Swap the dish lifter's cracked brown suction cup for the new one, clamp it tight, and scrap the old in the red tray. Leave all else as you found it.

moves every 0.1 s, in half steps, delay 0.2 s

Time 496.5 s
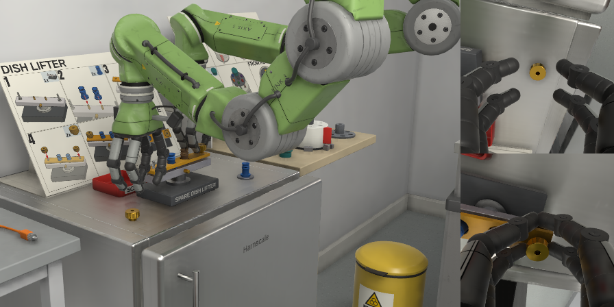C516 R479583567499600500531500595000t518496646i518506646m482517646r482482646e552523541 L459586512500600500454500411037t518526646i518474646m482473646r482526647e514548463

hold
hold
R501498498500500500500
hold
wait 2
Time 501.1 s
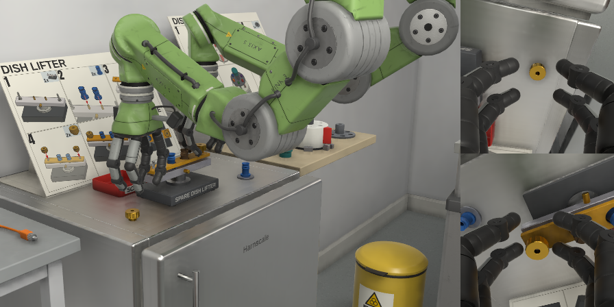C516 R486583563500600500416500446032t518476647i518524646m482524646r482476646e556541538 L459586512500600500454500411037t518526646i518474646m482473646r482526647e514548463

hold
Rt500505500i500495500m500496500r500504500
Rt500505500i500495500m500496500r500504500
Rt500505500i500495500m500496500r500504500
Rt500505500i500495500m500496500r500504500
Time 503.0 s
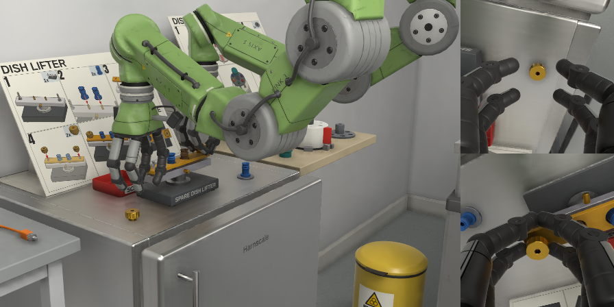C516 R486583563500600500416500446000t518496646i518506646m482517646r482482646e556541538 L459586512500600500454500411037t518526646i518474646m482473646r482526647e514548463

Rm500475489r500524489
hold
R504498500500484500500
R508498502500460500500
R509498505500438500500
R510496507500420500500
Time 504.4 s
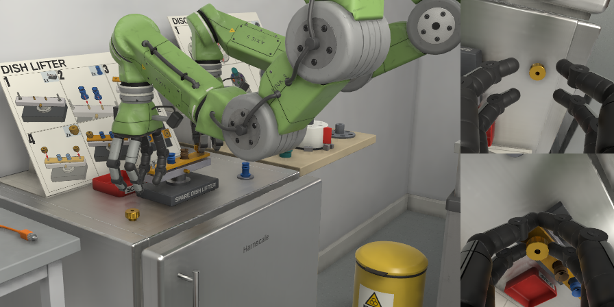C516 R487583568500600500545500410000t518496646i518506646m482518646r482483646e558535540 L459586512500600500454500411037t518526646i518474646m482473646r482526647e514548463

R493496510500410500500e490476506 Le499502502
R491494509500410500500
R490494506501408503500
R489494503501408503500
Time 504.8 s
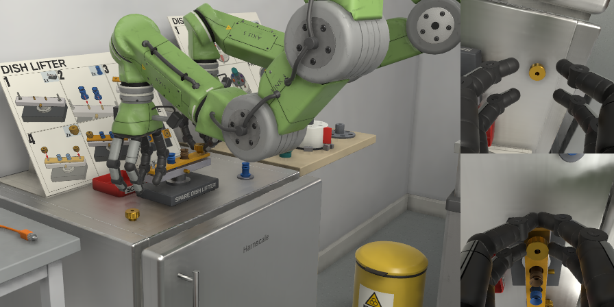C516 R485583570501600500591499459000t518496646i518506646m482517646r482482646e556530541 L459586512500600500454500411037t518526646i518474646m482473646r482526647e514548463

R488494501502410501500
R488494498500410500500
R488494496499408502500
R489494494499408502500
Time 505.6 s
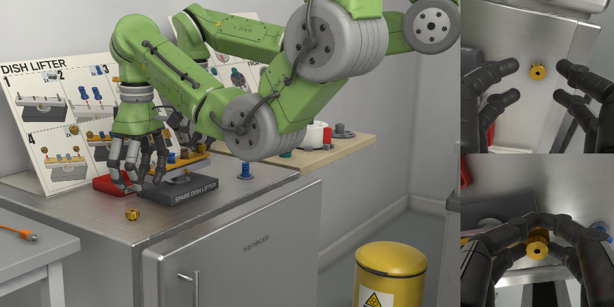C516 R480583568500600501552500585000t518496646i518506646m482517646r482482646e552524541 L459586512500600500454500411037t518526646i518474646m482473646r482526647e514548463

R499494493500460500500
R502494496500484500500
hold
hold
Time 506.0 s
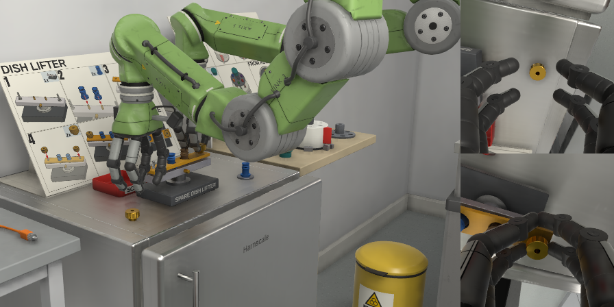C516 R479583567500600500529500596000t518496646i518506646m482517646r482482646e552523541 L459586512500600500454500411037t518526646i518474646m482473646r482526647e514548463

hold
R503498499500500500500
hold
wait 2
R503498499500500500500
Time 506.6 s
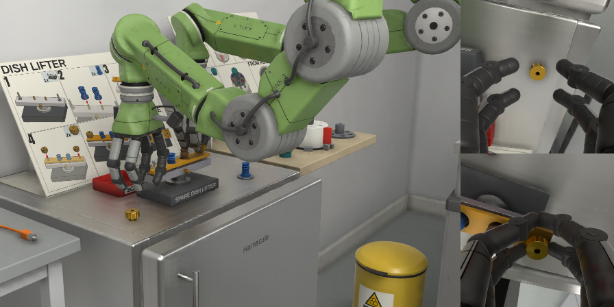C516 R479583567499600500530500595000t518496646i518506646m482517646r482482646e552523541 L459586512500600500454500411037t518526646i518474646m482473646r482526647e514548463

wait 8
Rt500512493i500479488m500479490r500521491
Rt500499498i500495495m500491496r500510496
Rt500484501i500513500m500503500r500498500
Rt500481501i500519501m500507501r500494501
Rm500508500r500494500
Rm500506500r500495500
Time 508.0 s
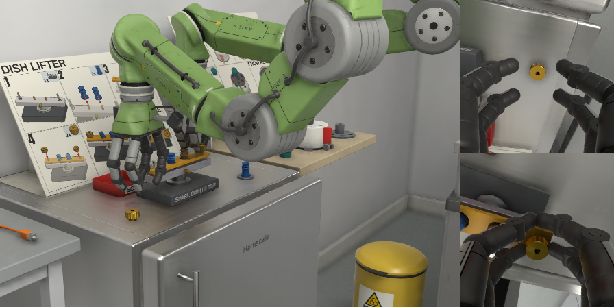C516 R479583567499600500530500595006t518488646i518510645m482519646r482480646e553523541 L459586512500600500454500411037t518526646i518474646m482473646r482526647e514548463

Rm500502500r500498500
Ri500501500
hold
hold
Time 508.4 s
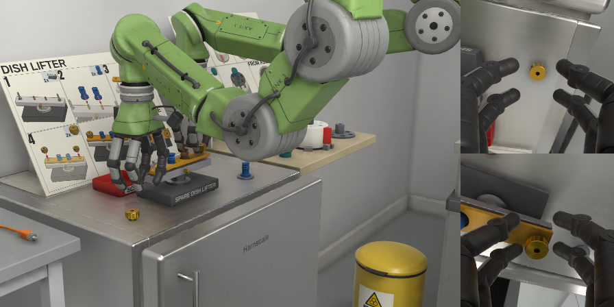C516 R479583567499600500530500596032t518476647i518524647m482525647r482475647e552523541 L459586512500600500454500411037t518526646i518474646m482473646r482526647e514548463

R504498502500518500500
R503496506500544500500
R507496508500572500500
R510498510500596500500
R515500510498608499500
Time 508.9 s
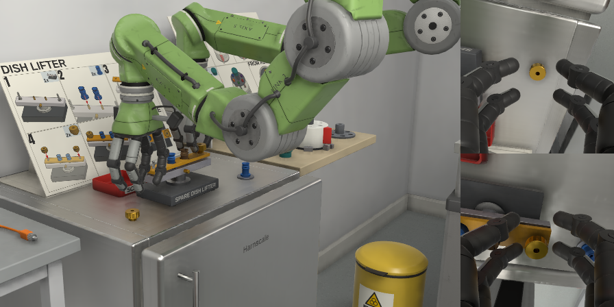C516 R480582569499600500557500582032t518476647i518524647m482524647r482475647e553524541 L459586512500600500454500411037t518526646i518474646m482473646r482526647e514548463

R516498509500610500500
R519500503500610500500
R521502500500610500500
R518500496500610500500
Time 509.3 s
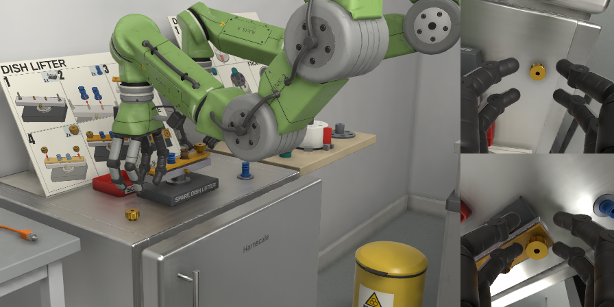C516 R483582571499600500599501514032t518476647i518524647m482524647r482475647e555529541 L459586512500600500454500411037t518526646i518474646m482473646r482526647e514548463

R516498495500612500500
R515498492498612499500
R513500489498610499500
R510500485500610500500
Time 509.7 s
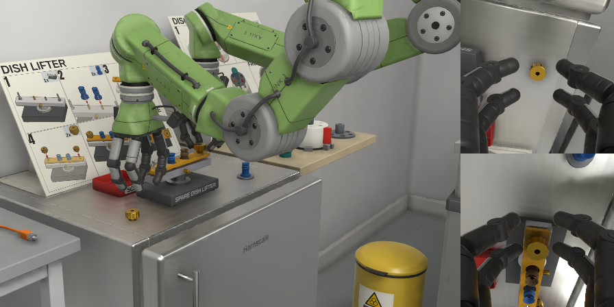C516 R486582570499600500577501436032t518476647i518524647m482524647r482475647e557533540 L459586512500600500454500411037t518526646i518474646m482473646r482526647e514548463

R509498484500610500500
R505498482498610499500
R501500482498612499500
R498502483500612500500
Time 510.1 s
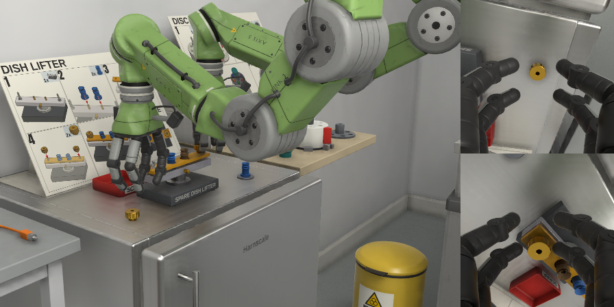C516 R488582567499600500505500400032t518476647i518524647m482524647r482475647e558538539 L459586512500600500454500411037t518526646i518474646m482473646r482526647e514548463

R493500483500610500500
R492500485498598499500
R494498490500580500500e491502500
R497498494500552500500
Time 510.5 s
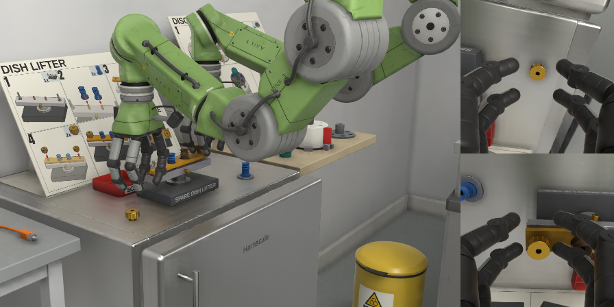C516 R487583563500600500431500427032t518476647i518524647m482524647r482475647e557541538 L459586512500600500454500411037t518526646i518474646m482473646r482526647e514548463

R500498496500522500500
hold
hold
Rt500501500i500499500
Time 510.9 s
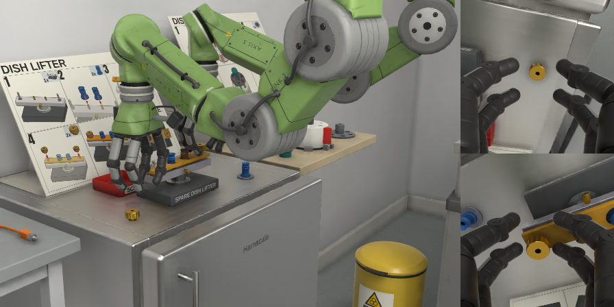C516 R486583563500600500416500446032t518476647i518524647m482524647r482475647e556541538 L459586512500600500454500411037t518526646i518474646m482473646r482526647e514548463

Rt500505500i500495500m500495500r500505500
hold
Rt500505500i500495500m500495500r500505500
Rt500505500i500495500m500495500r500505500
Rt500505500i500495500m500495500r500505500
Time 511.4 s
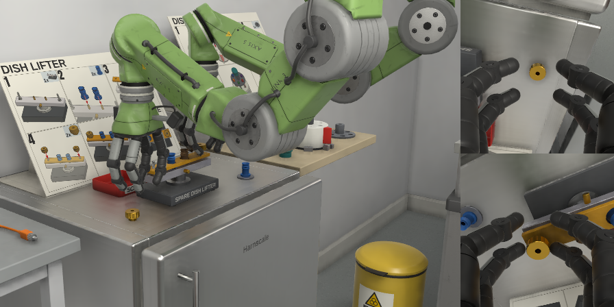C516 R486583563500600500416500446023t518481647i518520647m482520647r482480647e556541538 L459586512500600500454500411037t518526646i518474646m482473646r482526647e514548463

Rt500505500i500495500m500500499r500505500
Rt500505500i500495500m500500499r500500499
Rt500505500i500495500r500500499
Rt500505500i500494500
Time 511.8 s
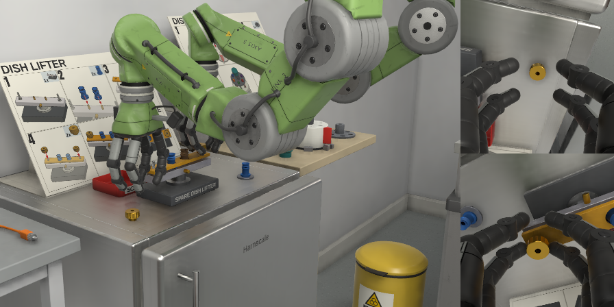C516 R486583563500600500416500445011t518487647i518514647m482520647r482482647e556541538 L459586512500600500454500411037t518526646i518474646m482473646r482526647e514548463

Rt500505500i500494500m500499500
Rt500505500i500494500m500500501
Rt500501500i500498499m500499500
Rt500504497i500493496m500492497r500508497
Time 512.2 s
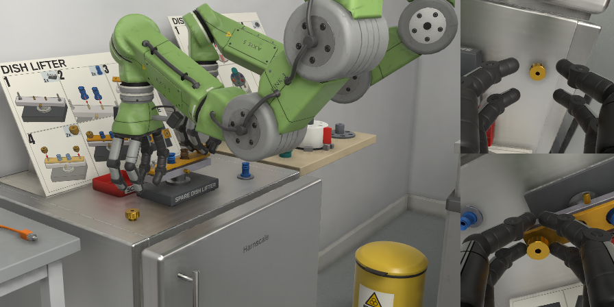C516 R486583563500600500416500445000t518493647i518508647m482520647r482481646e556541538 L459586512500600500454500411037t518526646i518474646m482473646r482526647e514548463

Rt500510494i500484491m500483493r500517493
Rt500516491i500477487m500474489r500525489
Ri500477487m500475489r500525489
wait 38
R504498500500486500500
R508498502500464500500
R509498505500440500500
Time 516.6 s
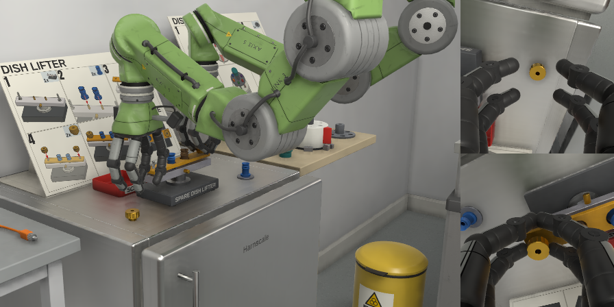C516 R486583563500600500417500444000t518495645i518505645m482518646r482483645e557541538 L459586512500600500454500411037t518526646i518474646m482473646r482526647e514548463

R510496507500422500500
R510496510500412500500
R508496511500410500500
R507496513500410500500
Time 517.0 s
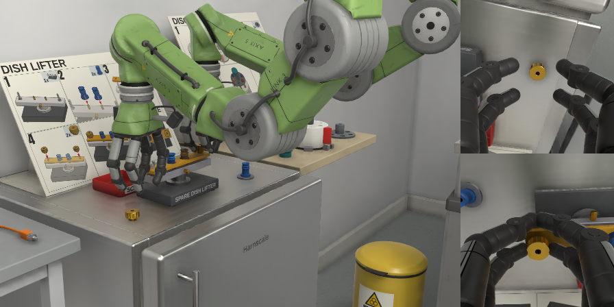C516 R487583564500600500452500412000t518495645i518505645m482518646r482483646e558539538 L459586512500600500454500411037t518526646i518474646m482473646r482526647e514548463

R504496514502408501500
R502496513501408503500
R500496513500410500500
R498496512500410500500
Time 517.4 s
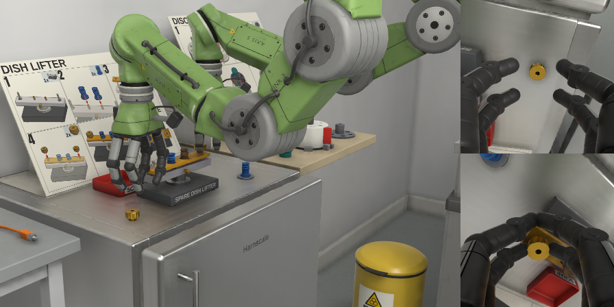C516 R488583567500600500519500402000t518495645i518505645m482518646r482483646e558536539 L459586512500600500454500411037t518526646i518474646m482473646r482526647e514548463

R496496512502408501500
R493496510502408501500
R491496509500410500500
R492494507499408502500
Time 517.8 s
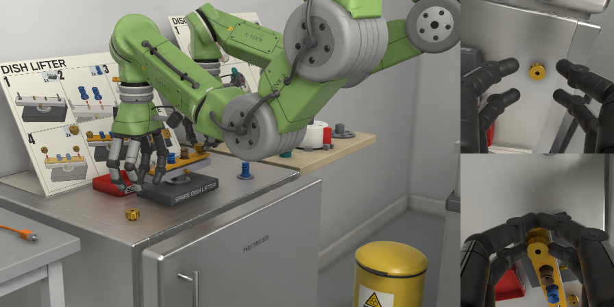C516 R486583570500600500577500436000t518495645i518505645m482518646r482483646e557533540 L459586512500600500454500411037t518526646i518474646m482473646r482526647e514548463

R490494506499408502500
R490494502502408501500
R489492499502410501500
R490492497500408500500
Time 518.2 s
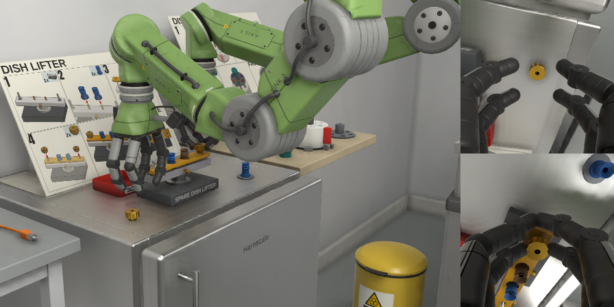C516 R483583571500600500600500499000t518495645i518505645m482517646r482482646e554529541 L459586512500600500454500411037t518526646i518474646m482473646r482526647e514548463

R489492494499408502500
R490492493499408502500
R493492492502410501500
R493492492502418501500
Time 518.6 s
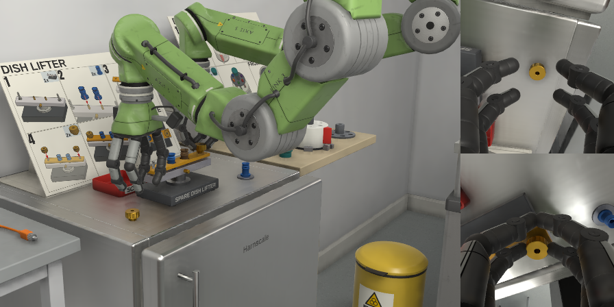C516 R481582569500600500578500562000t518495645i518505645m482517646r482482646e553526541 L459586512500600500454500411037t518526646i518474646m482473646r482526647e514548463

R497492494500432500500
R500492496500456500500
R500492500500482500500
hold
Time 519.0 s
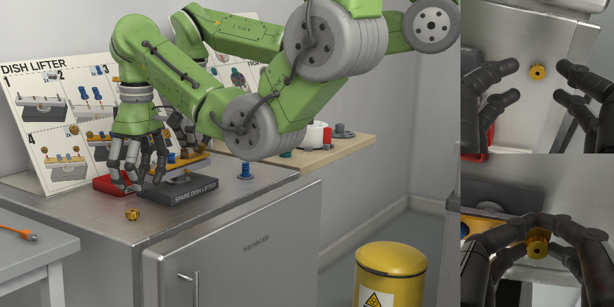C516 R479582568500600500533500594000t518495645i518505645m482517646r482482646e552524541 L459586512500600500454500411037t518526646i518474646m482473646r482526647e514548463

hold
hold
hold
R503498499500500500500
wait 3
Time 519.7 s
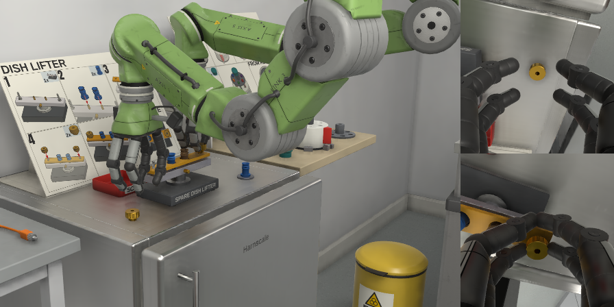C516 R479582567500600500529500596000t518495645i518505645m482517646r482482646e552524541 L459586512500600500454500411037t518526646i518474646m482473646r482526647e514548463

R503498499
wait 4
R503498499
hold
hold
hold
Rt500511494i500483490m500480491r500522490
Rt500498499i500498497m500491497r500510496
Rt500485501i500514501m500503500r500498500
Rt500482502i500519502m500507501r500494501
Rt500485502m500507501r500493501
Rr500494500
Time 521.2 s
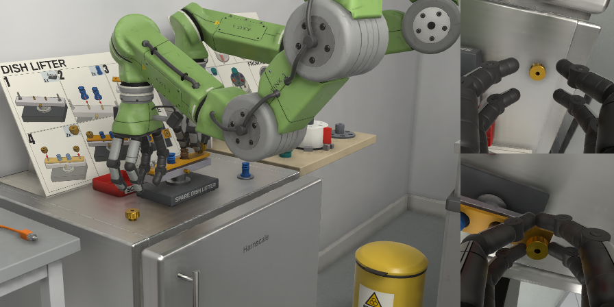C516 R479582567500600500529500596007t518487645i518510645m482519646r482481646e552524541 L459586512500600500454500411037t518526646i518474646m482473646r482526647e514548463

Rt500498500m500502500r500498500
hold
hold
hold
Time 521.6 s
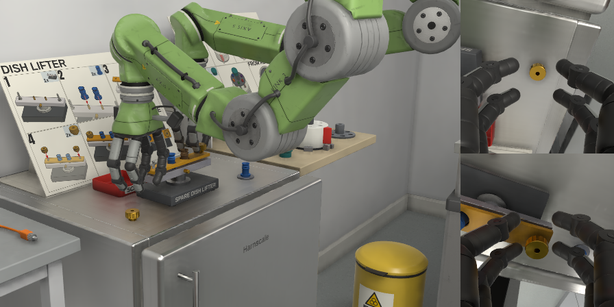C516 R479582567500600500529500596032t518476647i518524647m482524647r482475647e552524541 L459586512500600500454500411037t518526646i518474646m482473646r482526647e514548463

R504496502500518500500
R505494507502544501500
R508494511502572501500
R510496510500596500500
R513500509500608500500
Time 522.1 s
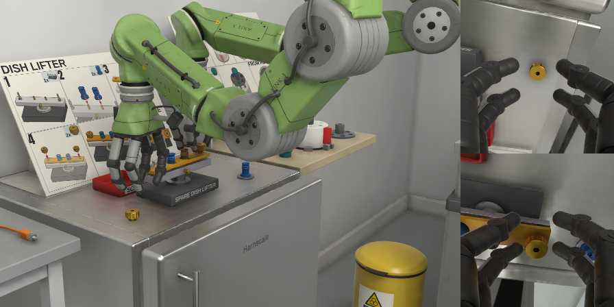C516 R480582569500600500557500582032t518476647i518524647m482524647r482475647e552525541 L459586512500600500454500411037t518526646i518474646m482473646r482526647e514548463

R517500507500610500500
R519500503500610500500
R519500499500612500500
R520500497500612500500
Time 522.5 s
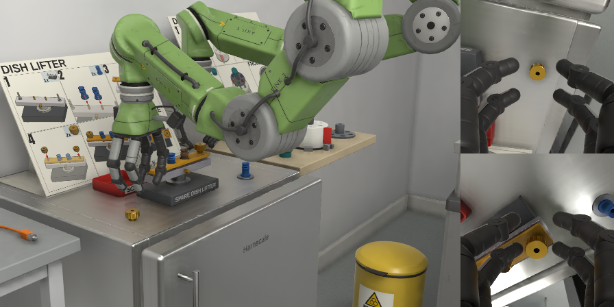C516 R483582571500600500599500514032t518476647i518524647m482524647r482475647e554529541 L459586512500600500454500411037t518526646i518474646m482473646r482526647e514548463

R518498496500610500500
R515498492500610500500
R513500489500610500500
R510500485498612499500
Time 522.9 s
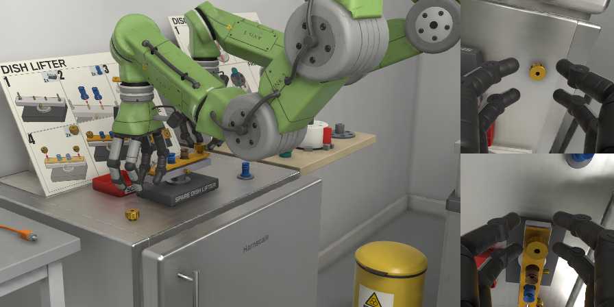C516 R486582570499600500577501436032t518476647i518524647m482524647r482475647e557534540 L459586512500600500454500411037t518526646i518474646m482473646r482526647e514548463

R509502484498612499500
R505500482500610500500
R501498480500610500500
R499498481500610500500
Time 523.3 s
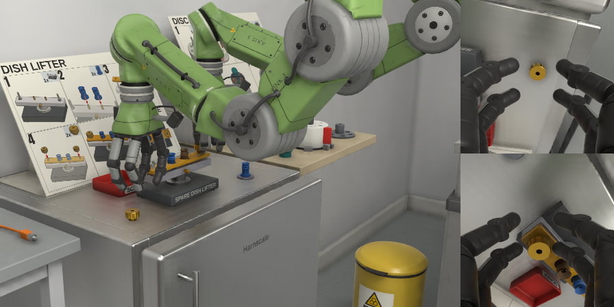C516 R488582567500600500504500400032t518476647i518524647m482524647r482475647e558538539 L459586512500600500454500411037t518526646i518474646m482473646r482526647e514548463

R496500482500610500500
R492500485500600500500
R492500489498582499500
R494500494497552501500
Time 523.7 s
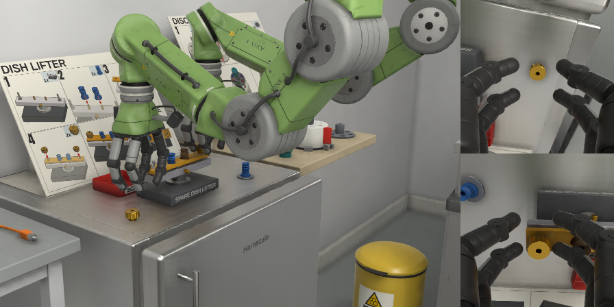C516 R487582563500600501431501427032t518476647i518524647m482524647r482475647e557542538 L459586512500600500454500411037t518526646i518474646m482473646r482526647e514548463

R499498497499522502500
R503498499
hold
Rt500501500i500499500r500501500
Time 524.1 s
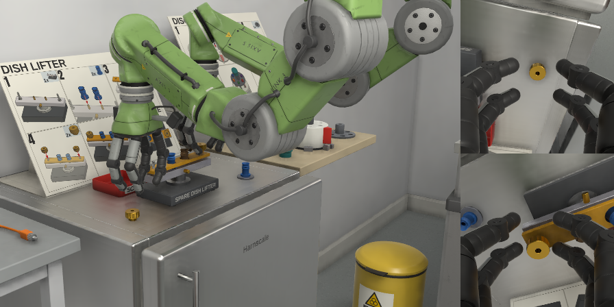C516 R486582563500600500416500446032t518476647i518524647m482524647r482475647e556543538 L459586512500600500454500411037t518526646i518474646m482473646r482526647e514548463

Rt500505500i500495500m500495500r500506500
hold
Rt500505500i500495500m500495500r500506500
Rt500505500i500495500m500495500r500506500
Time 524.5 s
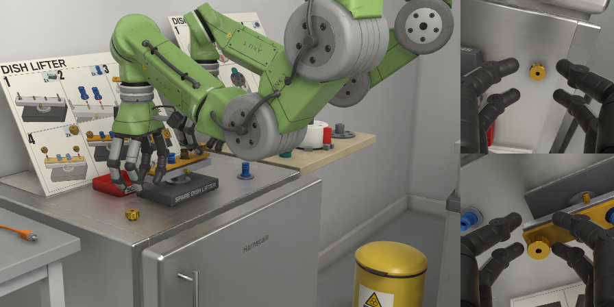C516 R486582563500600500416500446025t518480647i518521647m482521647r482479647e556543538 L459586512500600500454500411037t518526646i518474646m482473646r482526647e514548463

Rt500505500i500495500m500499500r500506500
Rt500505500i500495500m500501500r500501500
Rt500505500i500495500r500500499
Rt500505500i500495500
